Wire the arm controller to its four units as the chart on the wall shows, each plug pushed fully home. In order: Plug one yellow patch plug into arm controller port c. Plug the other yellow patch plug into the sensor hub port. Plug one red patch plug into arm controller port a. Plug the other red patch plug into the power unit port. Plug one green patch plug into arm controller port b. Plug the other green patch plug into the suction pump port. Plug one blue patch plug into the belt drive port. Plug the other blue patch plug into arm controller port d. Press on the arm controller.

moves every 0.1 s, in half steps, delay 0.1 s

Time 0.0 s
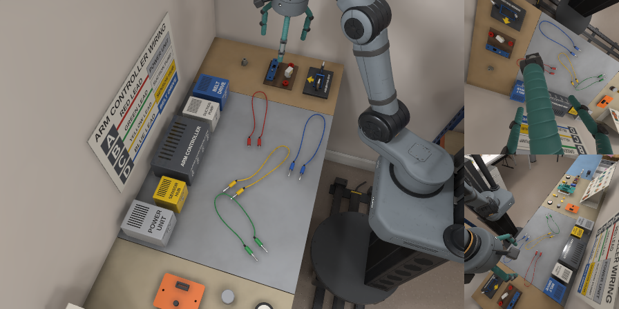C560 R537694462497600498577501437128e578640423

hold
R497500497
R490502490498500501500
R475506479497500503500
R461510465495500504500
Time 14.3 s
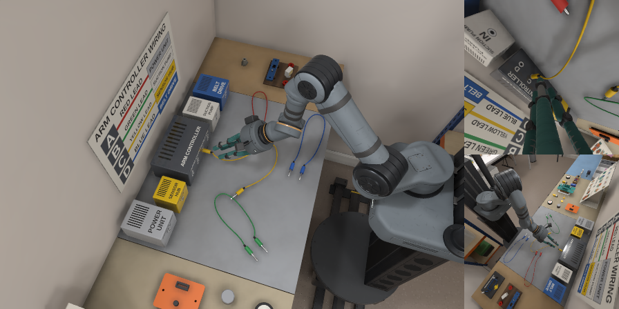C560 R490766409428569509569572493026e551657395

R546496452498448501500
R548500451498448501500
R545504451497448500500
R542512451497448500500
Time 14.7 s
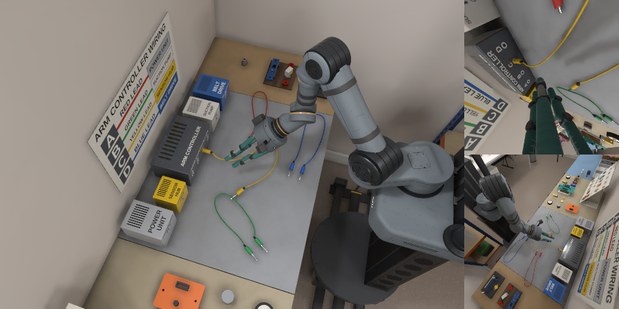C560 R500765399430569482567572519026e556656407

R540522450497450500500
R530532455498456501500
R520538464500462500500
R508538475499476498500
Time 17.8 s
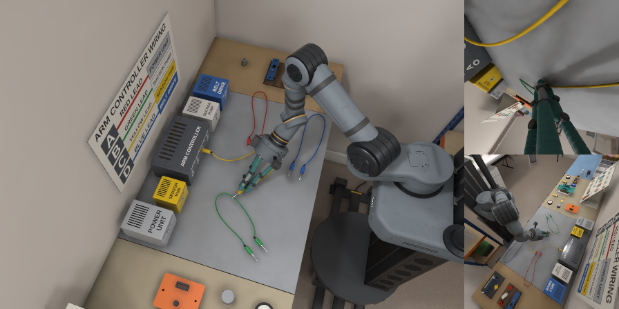C560 R509783383447569451551572547016e548673420

R551478544500504500500e559480538
R531456529500516500500
R501438504500530500500
R468448477500538500500
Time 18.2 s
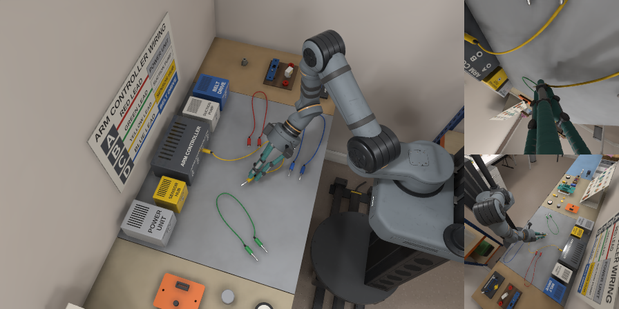C560 R517775391442569457555572542016e559667426

R446466459500540500500
R437480453500540500500
R436488452500542500500
R437492451501542502500
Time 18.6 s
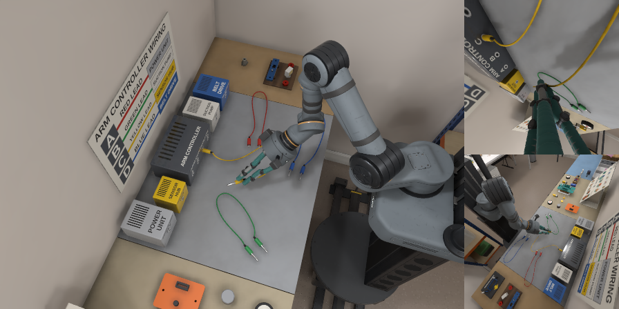C560 R507768384433569473564572526016e556658406

R437494451503542500500
R437498453503542500500
R435500455503542500500
R432504457503542500500e517518340
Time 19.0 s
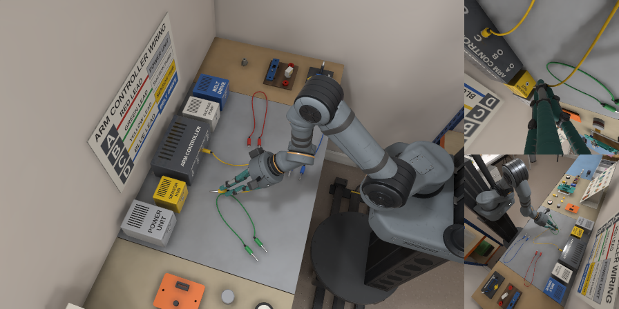C560 R492767372428569498569572502016e548657377

R432510460501542502500e524528355
R440516466501538502500e494534394
R444526478502530499500
R452530492500516500500
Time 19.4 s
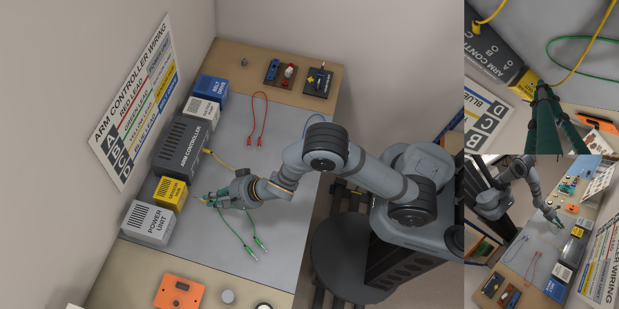C560 R480769364429569516567572485016e548662349

R469522497
R486510498501500502500
R496504501
hold
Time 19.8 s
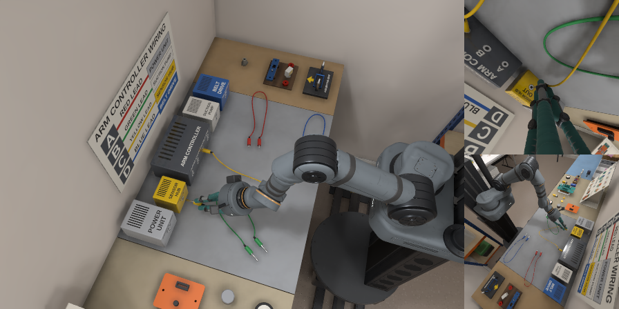C560 R473774363431569522566572480016e544668345

hold
hold
hold
hold
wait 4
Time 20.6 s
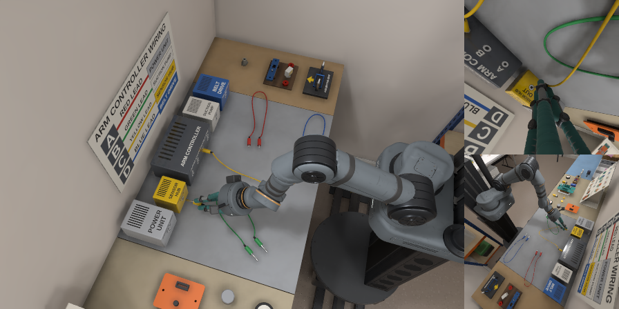C560 R473774363431569521566572480016e544668345

R497498503
R493498503499502498500
R488498504
R487500503
R485500504
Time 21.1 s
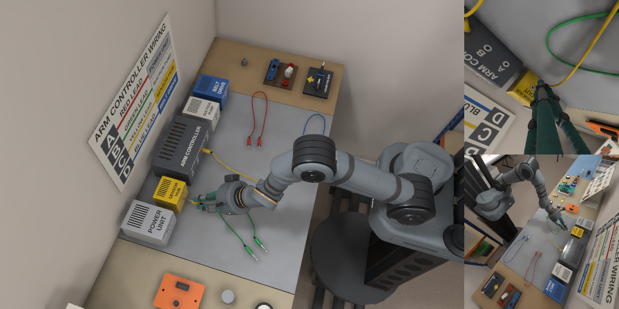C560 R471774364432570522566572479016e543668345

R481500508
R478500508
R478500508
R473498509
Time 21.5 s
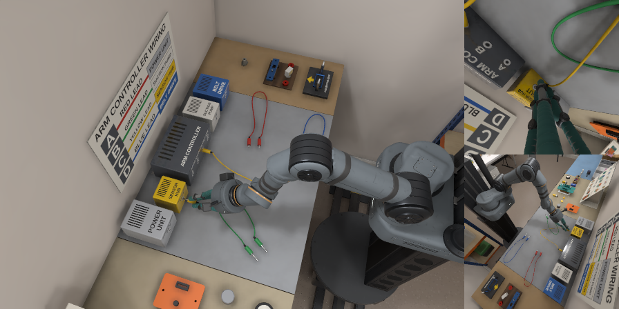C560 R468774365432570522567571479016e542669346

R473496509
R468494511
R462496513
R470498511
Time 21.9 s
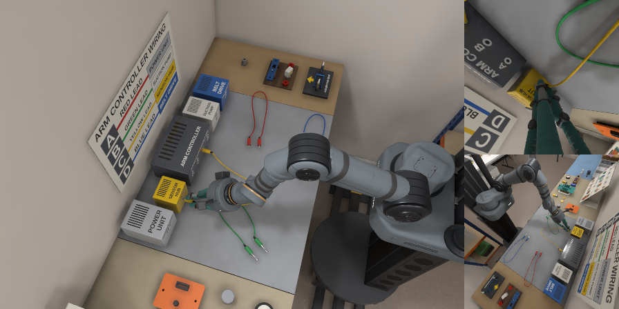C560 R465774365433571521568570478016e540669347

R482496507
R493498503
R503498500
R504500499
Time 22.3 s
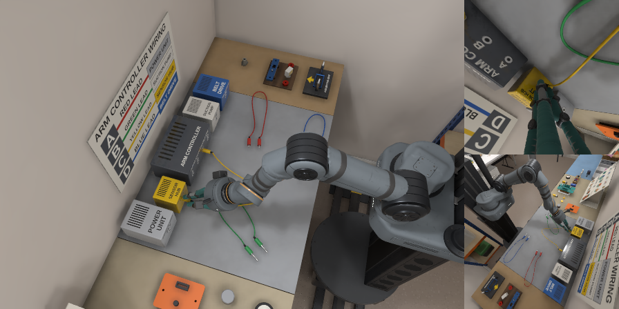C560 R463774366433571521567571479016e540670347

hold
hold
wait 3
R504500499500500500510
hold
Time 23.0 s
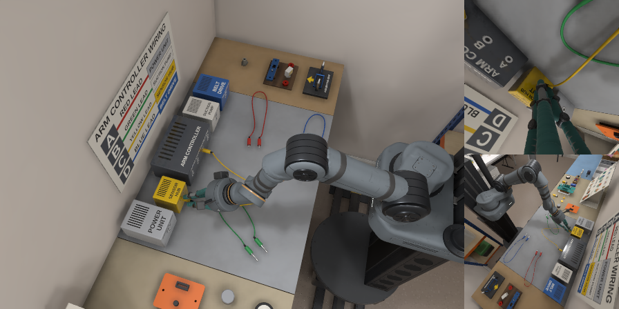C560 R463774366431569522566572479016e540670347

hold
hold
hold
hold
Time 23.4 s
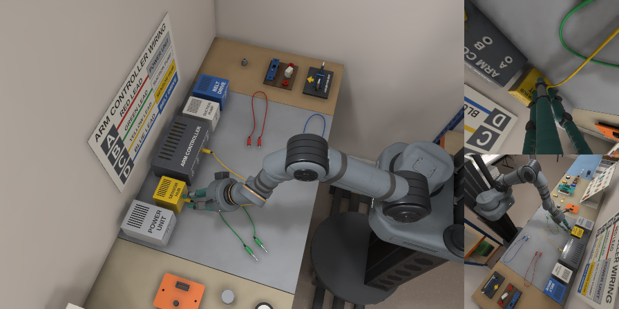C560 R464774366431569522566572479026e540670347

R513486497
R527472496500498500500
R541464503500488500500
R549466520500476497500
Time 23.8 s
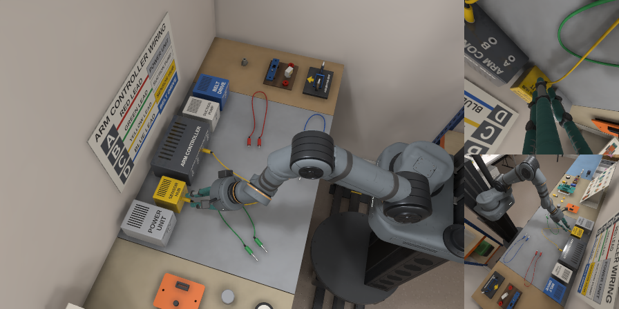C560 R468770365431569520566572481026e543667347

R548476541499464496500
R544486555497456497500
R540494560496454495500
R539498564496452495500
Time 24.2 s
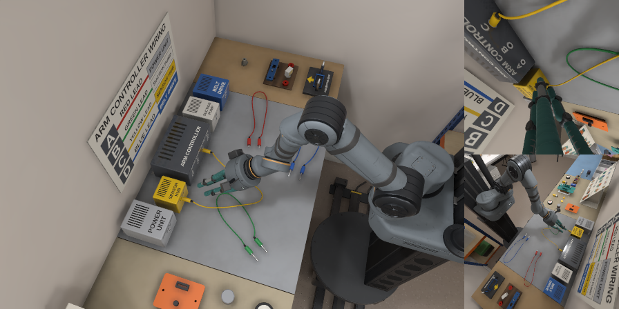C560 R478765375429571502571571500026e548658363

R537500565497452497500
R536502566497452497500
R538502567499452496500
R538502570499452496500
